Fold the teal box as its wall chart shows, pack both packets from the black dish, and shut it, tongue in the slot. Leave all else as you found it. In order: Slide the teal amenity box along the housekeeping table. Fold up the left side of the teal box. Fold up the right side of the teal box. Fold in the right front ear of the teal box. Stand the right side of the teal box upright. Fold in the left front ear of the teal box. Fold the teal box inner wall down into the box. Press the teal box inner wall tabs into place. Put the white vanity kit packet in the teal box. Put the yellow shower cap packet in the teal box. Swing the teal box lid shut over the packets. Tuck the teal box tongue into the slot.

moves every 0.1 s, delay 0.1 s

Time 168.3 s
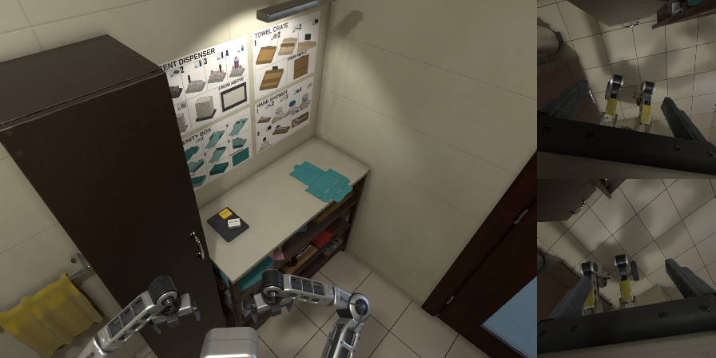C544 R503776368500600500595500532110e567754363 L429761354500600500595500532110e379738313

hold
R500498500 L500498500
R500493500e500493500 L500493500e500493500
R500486500e500486500 L500486500e500486500
R500481500e500481500 L500481500e500481500
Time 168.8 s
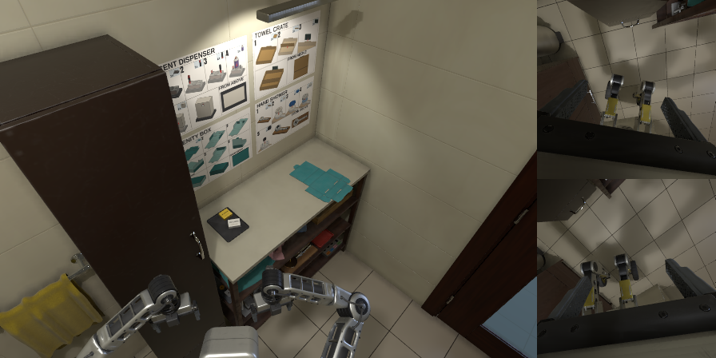C544 R503774368500600500595500532110e567753364 L429758354500600500595500532110e379737313

R500476500e499478500 L500477500e501478500
R500476500e499478500 L500476500e501478500
R500479500e500480500 L500479500e500480500
R500480500e500480500 L500479500e500480500
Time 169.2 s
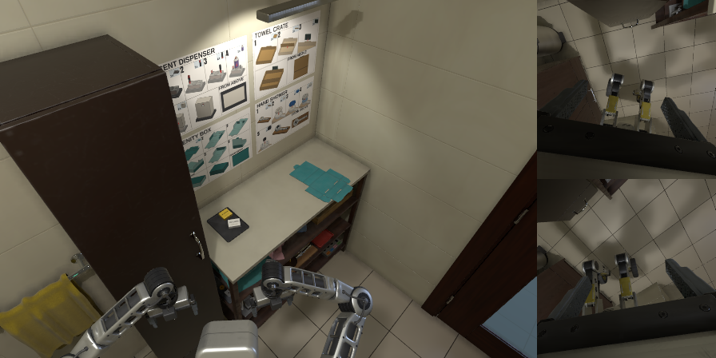C544 R503764368500600500595500531110e567743364 L429748354500600500595500532110e379728313

R500479500e500480500 L500479500e500480500
R500481500e500481500 L500481500e500481500
R500482500e500481500 L500482500e500481500
R500482500e500481500 L500482500e500481500
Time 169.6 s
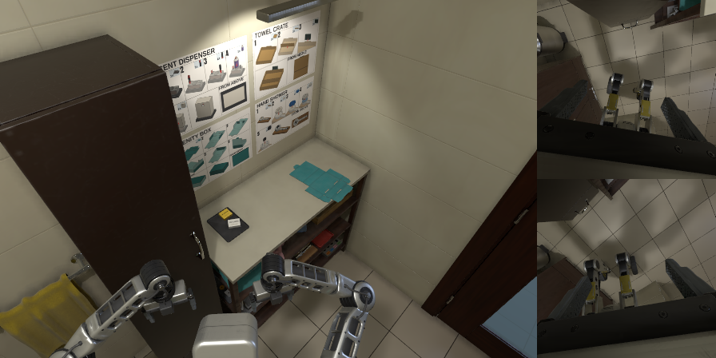C544 R503755368500600500595500532110e567734364 L429739354500600500595500531110e379719314

R500482500e500481500 L500482500e500481500
R500482500e500481500 L500482500e500481500
R500481500e500481500 L500481500e500481500
R500481500e500481500 L500481500e500481500
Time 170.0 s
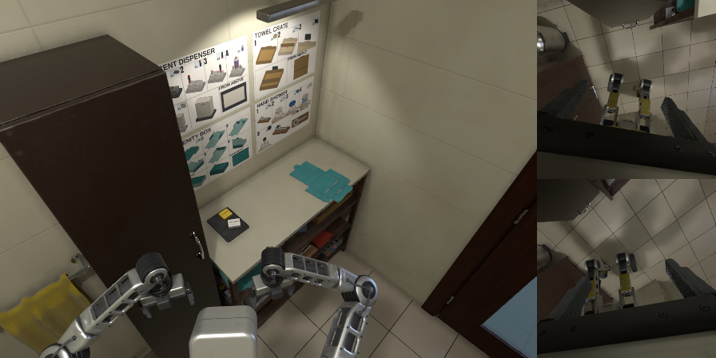C544 R503747368500600500595500532110e567726364 L429731354500600500595500532110e379710313

R500484500e501482500 L500484500e499482500
R500489500e502486500 L500489500e498486500
L500496500
hold
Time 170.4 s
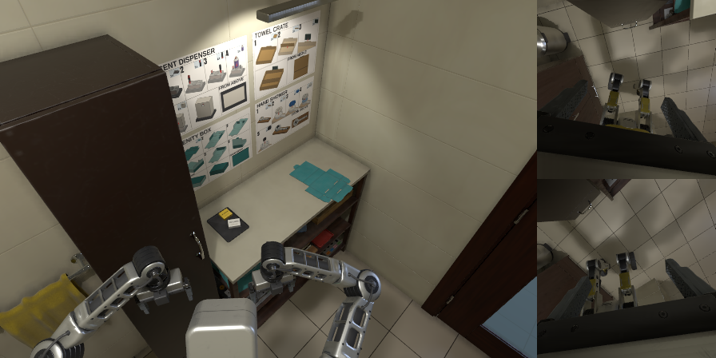C544 R503741368500600500595500532110e567718363 L429725354500600500595500532110e379703313

hold
hold
hold
B500500499
B500500495
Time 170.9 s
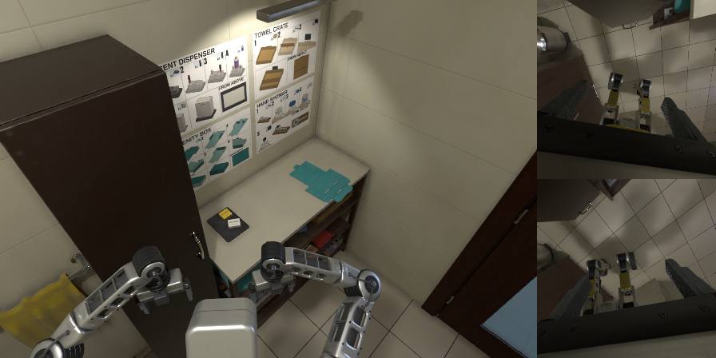C544 R503741368500600500595500532110e567718363 L429725354500600500595500532110e379703313

B500500486
B500500476
B500500467
L501500500 B500500459
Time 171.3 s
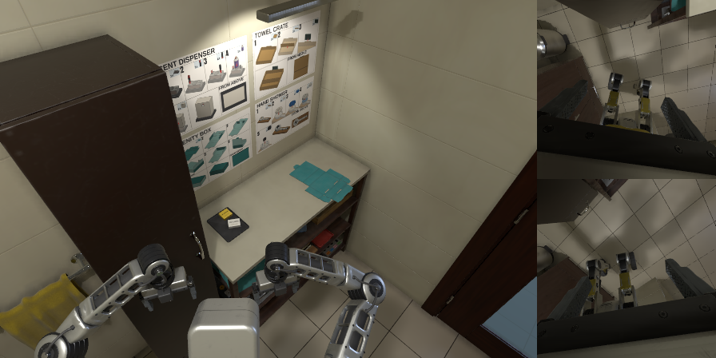C544 R505741367500600500596500529110e571718360 L431725355500600500596500529110e381702318

B500500451
R501500499 B500500443
B500500437
L501500500 B500500432
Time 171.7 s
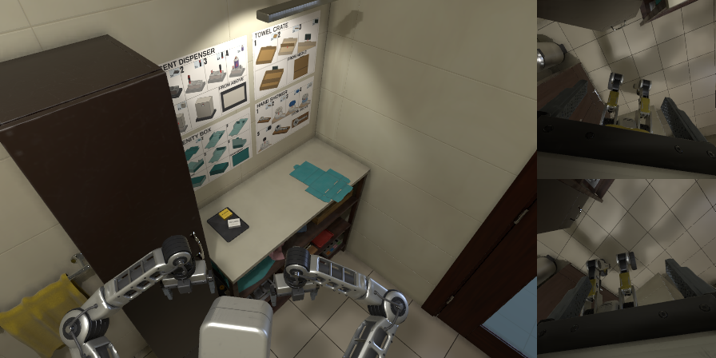C544 R521741363500600500599500513110e584718346 L446725363500600500599500513110e389702333

B500500428
B500500424
R501500500 B500500422
L500499500 B500500421
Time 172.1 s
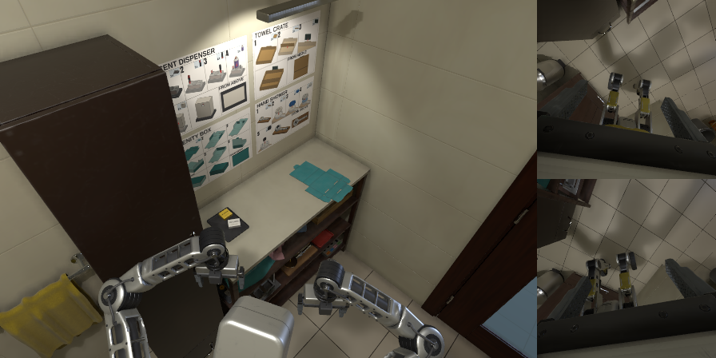C544 R541741352500600500600500491110e598718322 L468725369500600500600500491110e406702352

B500500422
B500500423
L500500500 B500500425
B500500428
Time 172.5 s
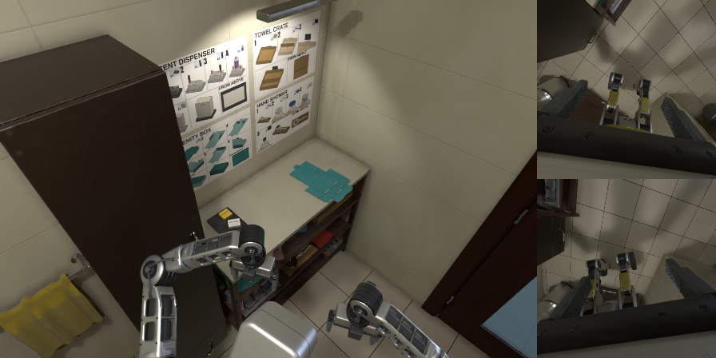C544 R559741336500600500594500467110e608718292 L493725369500600500594500467110e428702368

B500500432
B500500438
B500500445
B500500452
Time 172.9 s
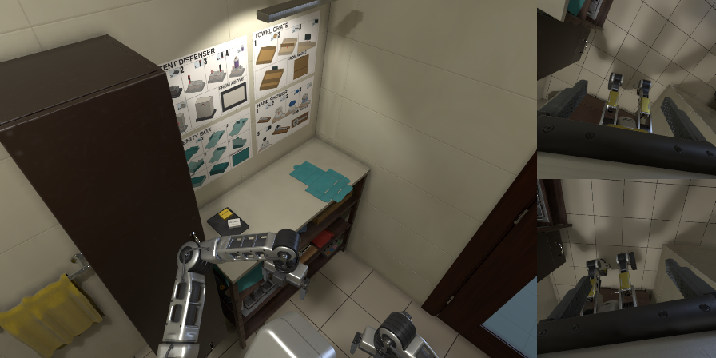C544 R572741318500600500585500448110e610718266 L514725365500600500585500448110e450702378

R499500501 B500500460
B500500469
L499500501 B500500478
B500500487
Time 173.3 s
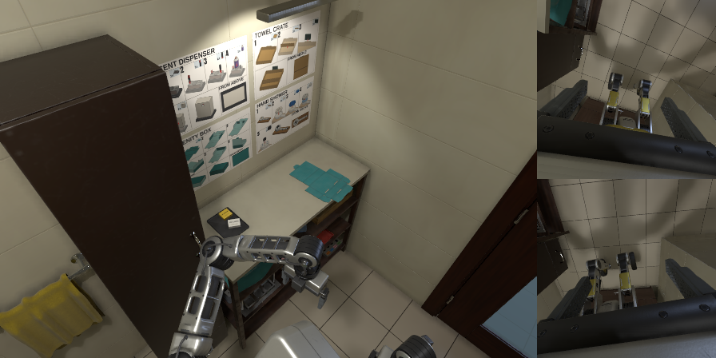C544 R577741307500600500578500437110e608718250 L526725361500600500578500437110e464702381

R500500501
L499500500 B504500500
B511500500
B518500500
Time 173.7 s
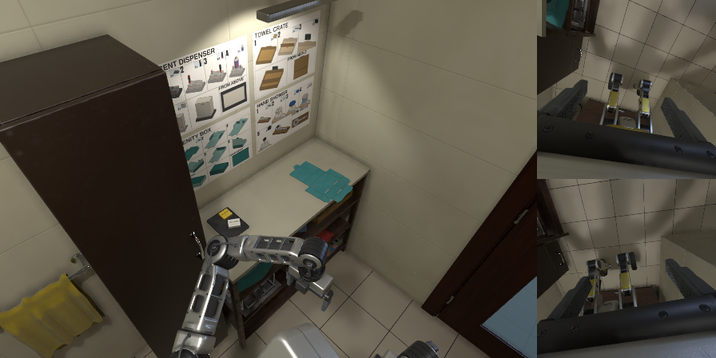C544 R578741305500600500577500436110e608718248 L527725360500600500577500436110e467702382

B524500500
B530500500
B535500499
B541500499
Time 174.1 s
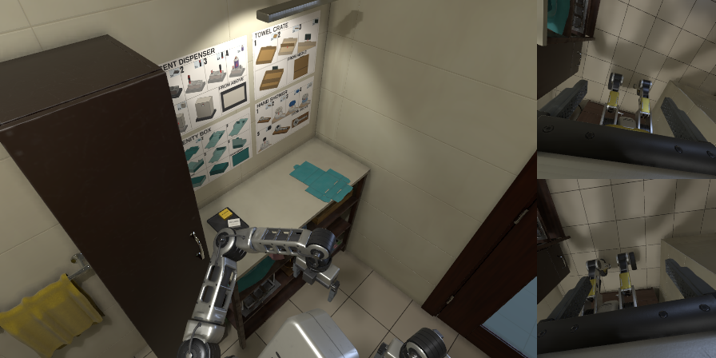C544 R585741313500600500577500436110e615718256 L534725368500600500577500436110e473702390

B546500500
B551500500
B556500500
R500500500 B560500500
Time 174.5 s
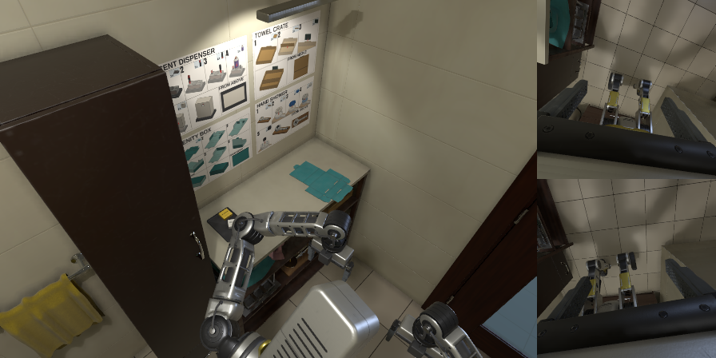C544 R598741328500600500577500436110e628718271 L547725383500600500577500436110e487702405

B562500499
B565500499
L500500500 B568500500
B570500500
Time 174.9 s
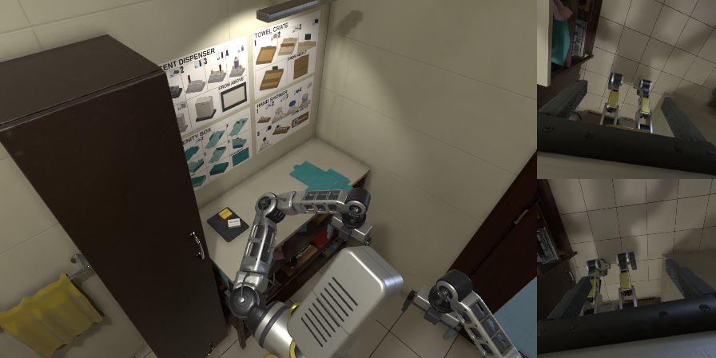C544 R616741349500600500576500435110e646718292 L565725404500600500576500435110e505702427

B570500500
B571500499
B571500499
B570500500
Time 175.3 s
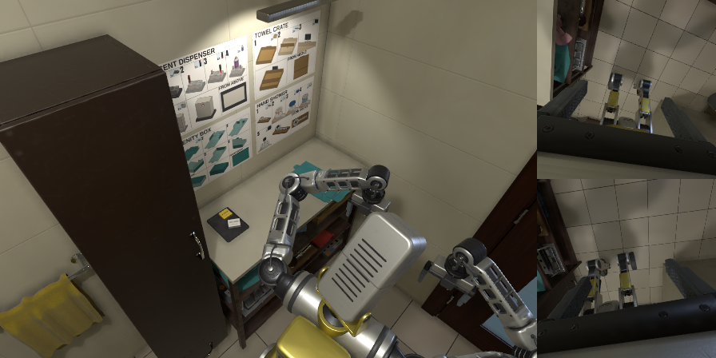C544 R636741373500600500576500435110e666718316 L586725429500600500576500435110e525702451

B569500500
B567500500
B565500500
B562500500
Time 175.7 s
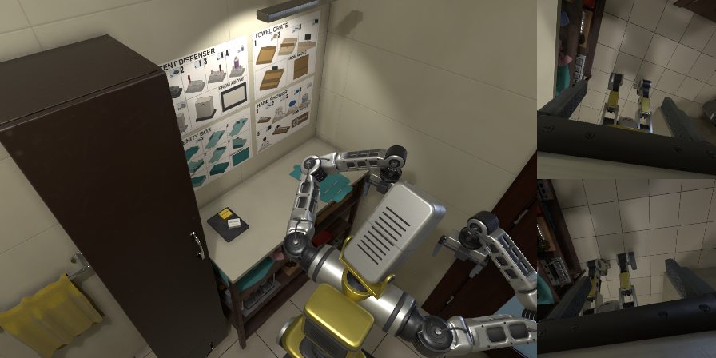C544 R656741397500600500576500435110e686718339 L606725452500600500576500435110e545702474

B558500499
B554500499
B550500500
B545500500
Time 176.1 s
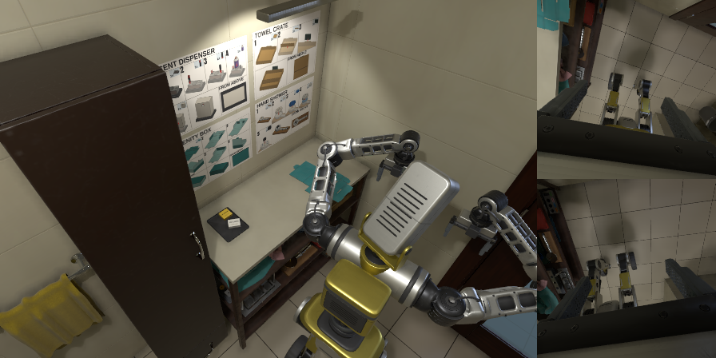C544 R673741417500600500576500435110e703718359 L623725472500600500576500435110e562702494

B539500500
B534500500
B528500500
B522500500
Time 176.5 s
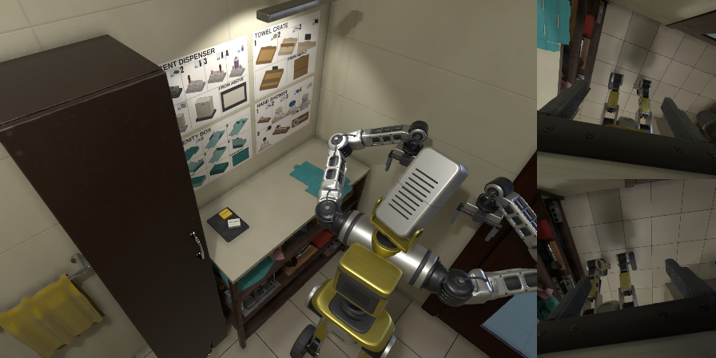C544 R685741430500600500576500435110e714718373 L635725486500600500576500435110e574702508

B515500500
B509500500
hold
B500500505
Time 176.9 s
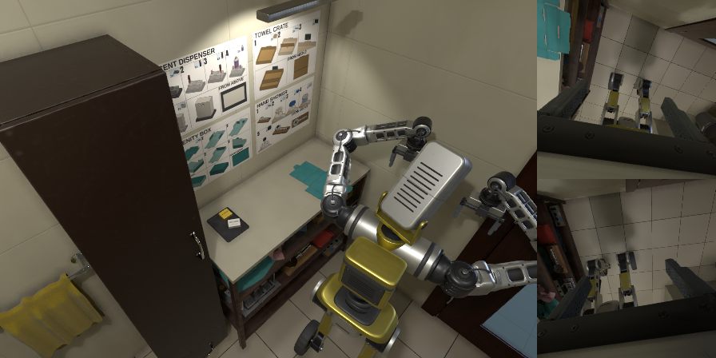C544 R690741436500600500576500435110e719718379 L639725492500600500576500435110e579702514

B500500512
B500500520
R500500501 B500500528
B500500535
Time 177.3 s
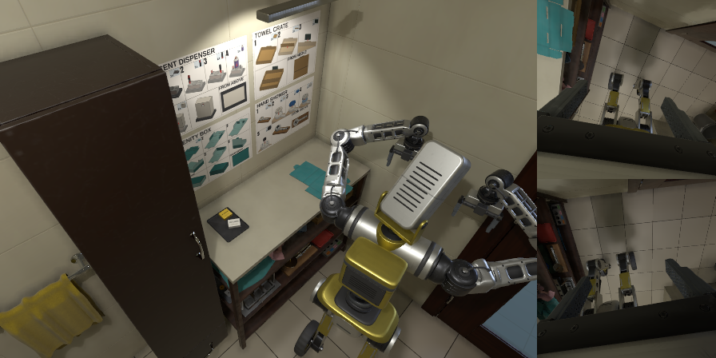C544 R689741438500600500578500437110e720718383 L637725492500600500578500437110e575702513

L499500500 B500500541
R500500501 B500500548
B501500554
B501500560
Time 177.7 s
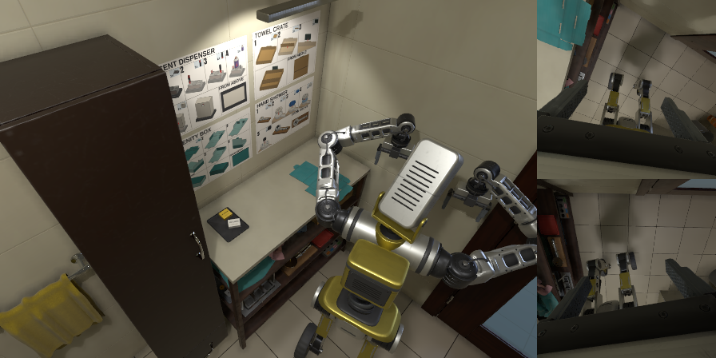C544 R684741449500600500584500446110e721718399 L626725497500600500584500446110e561703510

B500500565
L499500500 B499500569
R499500500 B500500572
B500500576
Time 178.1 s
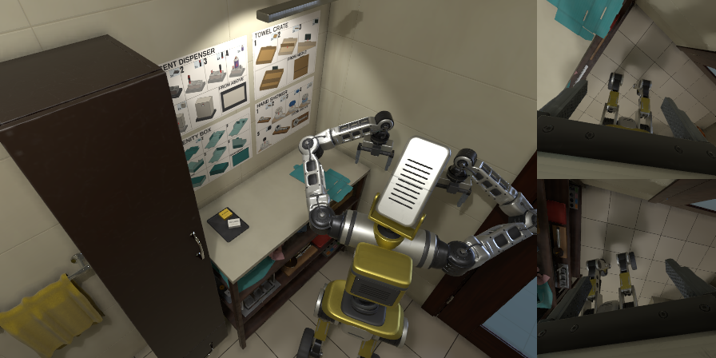C544 R671741467500600500594500466110e719718424 L604725501500600500594500466110e540703501

B500500579
B500500580
B500500581
B500500581
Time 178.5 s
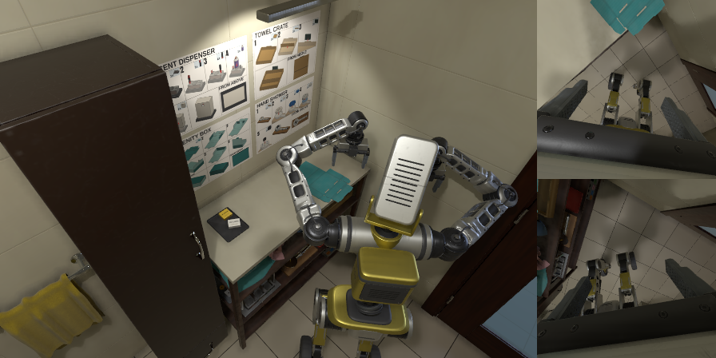C544 R655741482500600500599500487110e710718453 L583725501500600500599500487110e517703485

B500500581
B500500580
B500500578
B500500576
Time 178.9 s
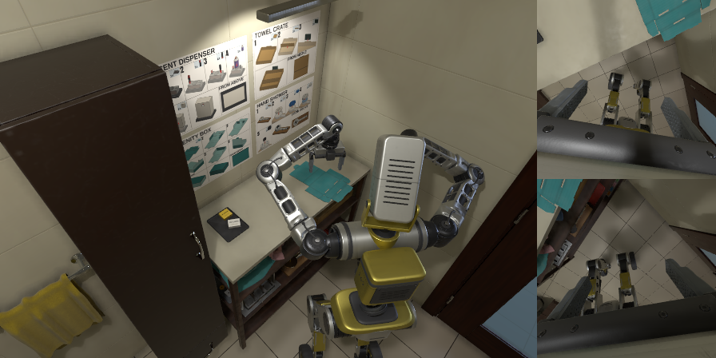C544 R630741495500600500599500515110e693718480 L555725494500600500599500515110e499703462

B500500572
B500500568
B500500564
B500500559
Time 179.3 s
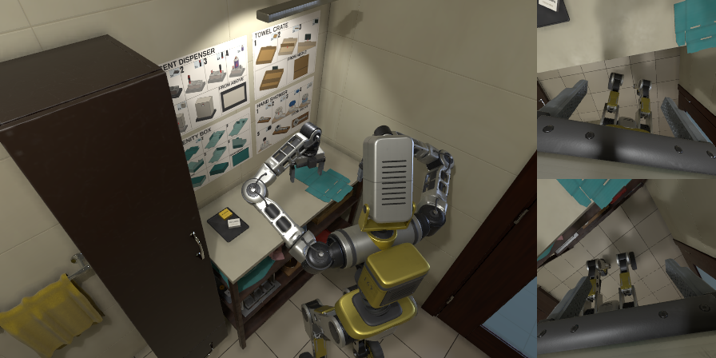C544 R608741501500600500593500537110e673718500 L536725482500600500593500537110e488703439

B500500553
B500500547
R501500500 B500500541
B500500534
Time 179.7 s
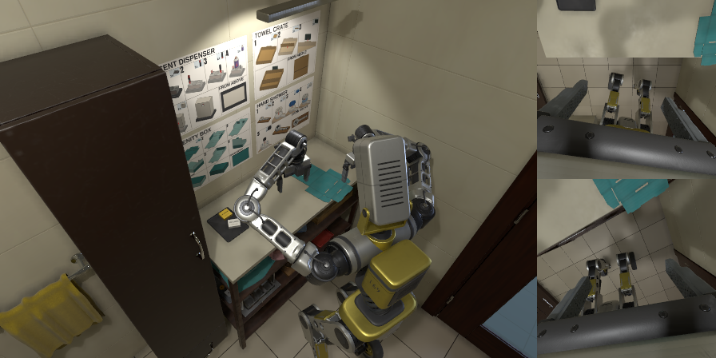C544 R591741502500600500586500552110e655718512 L523725471500600500586500552110e483703421

B500500526
L501500501 B500500518
B500500511
R501500500
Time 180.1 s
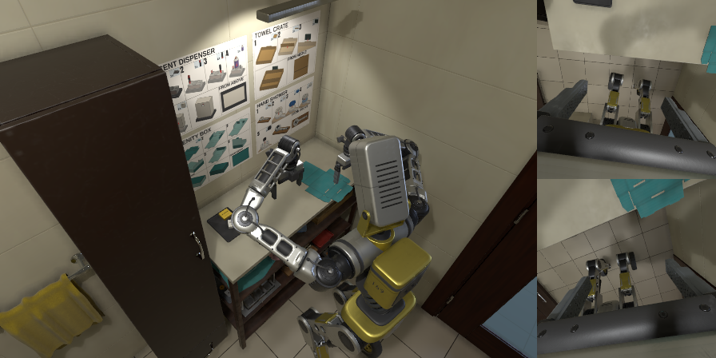C544 R583741501500600500581500559110e646718516 L517725465500600500581500559110e481703411

hold
hold
hold
R499503503500500500495 L499503499500500500488
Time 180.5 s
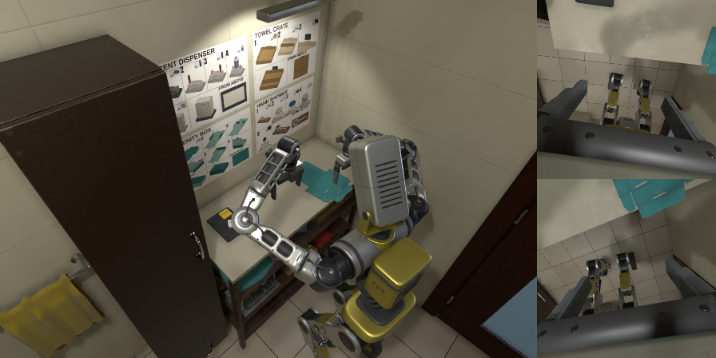C544 R582741501500600500580500559110e645718517 L517725464500600500580500559110e481703411

R496518518501498501500e511499498 L495520494501499499500e491502484
R493534535503497503494e519498496 L491538489502498498489e485503468
R492541544504496503500e516506497 L490545486503498497500e484505464
R492542546504496503495 L491546484502497496488e485513468
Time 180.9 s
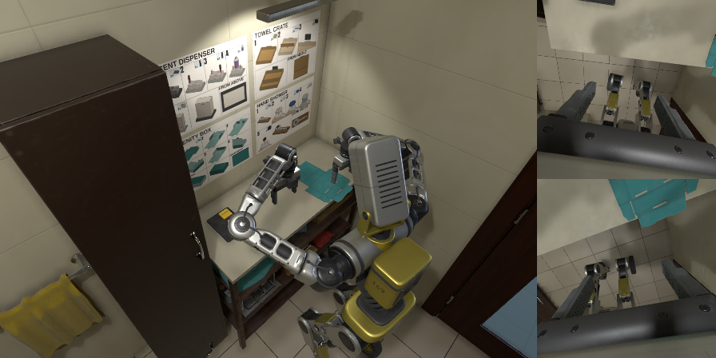C544 R581749509498600502579500561100e649718516 L515734462501600502579498561087e478703404

R493543546504496504500 L492546484502497496500e486521472
R493544546504495504495 L492546484503498497489
R492544545504496503500 L491545484503498497500
R491544544504496503495 L489545484502497497488
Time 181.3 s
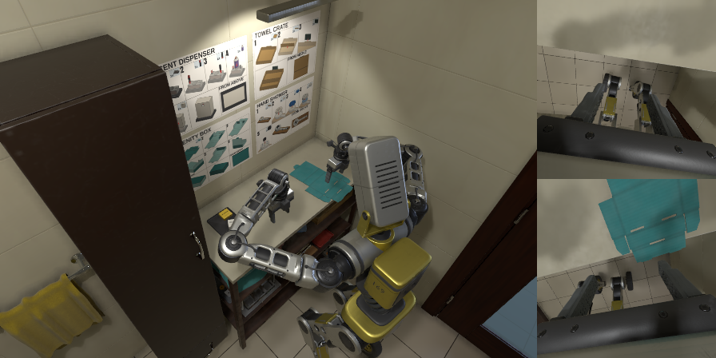C544 R577767529493600507575501566090e652726516 L511755455506600506577492563064e472712390

R491543545504496503500 L488546484502497497500
R491543545504496504495 L489546485502498497488
R490543544504496504500 L489545485502498497500e498518471
R491541540504496503500 L490541485502498498500
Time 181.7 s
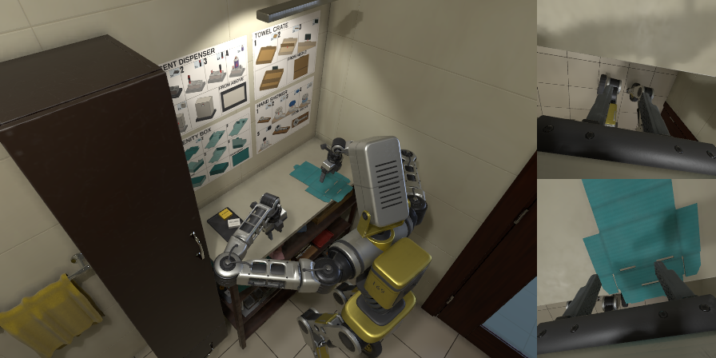C544 R574784546489599510571501570080e648733517 L507772449510599509574486566040e469723378

R495525525503497502500 L494524490502499499500
L498507497
R499500501
hold
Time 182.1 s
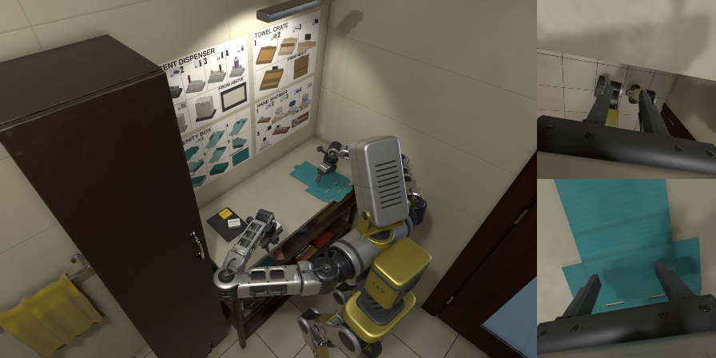C544 R572798560485598513568500574080e643738517 L503787444513598512572482567040e469728370

hold
L500500500
R500505500
R500514501
R501518501
